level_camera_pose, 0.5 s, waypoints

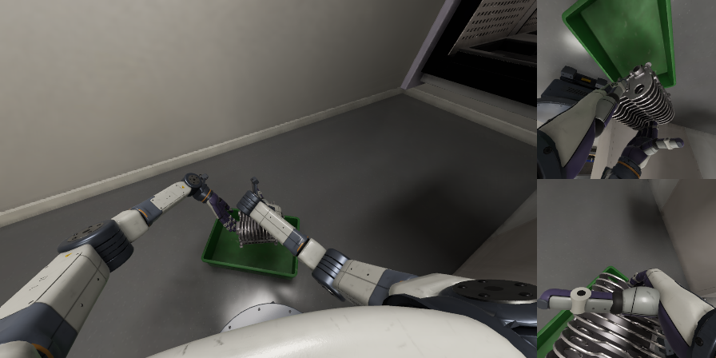R -1 708 411, -21 95 24, 98 19 8, 85, tips 112 -13 60, 21 87 126, 4 88 127, -13 87 122, -34 117 93. L -115 642 411, 99 11 0, 11 -94 33, 29, tips 56 -104 74, 27 -143 97, 4 -154 102, -18 -145 97, -40 -124 84. Head -12 48. Camera 1047, 0 75 67, 100 0 0
R500677353479595524598519508085t500500500i500500500m500500500r500500500l500500500 L471660353599511500511406533029t500500500i500500500m500500500r500500500l500500500 E500500

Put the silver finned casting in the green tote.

R495676354476594524597522508070i500481498m500480496r501482498 L478657355600500502500405532015i499519516m501528522r500501502
